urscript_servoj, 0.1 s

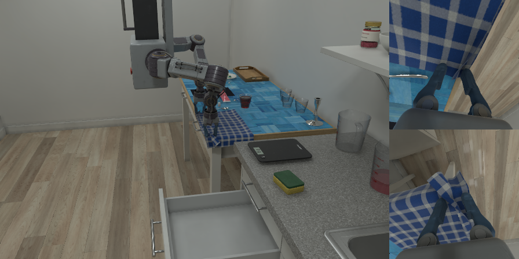R joints 88 40 61 122 64 17 79, 274 -188 871, 1 0 -100, -100 1 -1, 26. L joints 94 22 55 118 58 12 -89, 278 129 871, 0 0 -100, -100 1 0, 26. Torso joints 557. Base. Camera -33 -1605 1546, 14 90 -41, 99 -16 -1
servoj([1.5345, 0.7022, 1.0660, 2.1293, 1.1233, 0.2993, 1.3749]) # right
rq_move(161) # right
servoj([1.6375, 0.3859, 0.9517, 2.0572, 1.0103, 0.2109, -1.5557]) # left
rq_move(162) # left
set_torso([0.557])
set_base([0.000, 0.000, 0.0000])

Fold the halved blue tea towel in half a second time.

servoj([1.5371, 0.8047, 1.0260, 2.1984, 1.1039, 0.3397, 1.3264]) # right
servoj([1.6324, 0.3844, 0.9447, 2.1184, 1.0188, 0.2454, -1.5025]) # left
